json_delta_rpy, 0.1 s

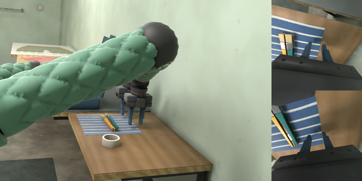R 770 257 32, 0 0 -100, 100 -9 0, 37. L 786 383 32, 1 0 -100, 99 -10 1, 34. Camera 215 -846 476, 43 87 -24, 90 -41 11

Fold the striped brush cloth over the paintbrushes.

{"right": {"grip": 0.31}}
